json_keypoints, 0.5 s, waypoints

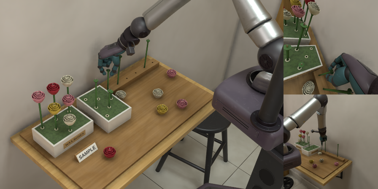R 557 298 901, 0 0 -100, 64 77 0, 4, tips 15 33 124, 16 62 125, 6 43 73, -10 40 65, -21 39 59. Base. Camera -476 985 1848, 58 -49 -65, -59 -80 7
{"arm": {"points": [557.0, 298.4, 1021.0, 549.5, 288.8, 901.0, 565.0, 307.3, 901.0], "thumb": [15.1, 33.2, 124.1], "index": [15.9, 61.6, 124.8], "middle": [6.4, 43.3, 73.3], "ring": [-9.8, 40.0, 65.0], "little": [-21.5, 39.1, 58.9]}, "base": [0.0, 0.0, 0.000]}

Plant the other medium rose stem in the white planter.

{"arm": {"points": [557.1, 298.3, 1020.9, 549.3, 288.4, 901.0, 565.3, 307.6, 900.9], "thumb": [15.0, 33.5, 124.0], "index": [15.6, 60.2, 125.3], "middle": [6.4, 43.3, 74.2], "ring": [-9.8, 40.0, 66.0], "little": [-21.4, 39.1, 59.9]}}
